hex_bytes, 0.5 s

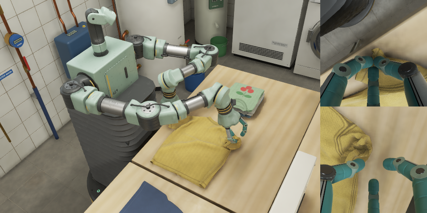R 231 1020 947, 33 94 -8, 55 -26 -79, 34, tips 0 -24 147, 22 13 147, -22 13 146. L -44 1079 1146, 0 100 0, 63 0 78, 3, tips 0 9 147, 7 -5 148, -9 -6 147. Base. Camera 1900, -6 65 75, 100 9 0

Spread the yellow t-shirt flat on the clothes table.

57A6AB6878E175B747DC18008447E479F7CA7DF85B7CA7DF800800800800800800FFF800800800800800800800800800800800800
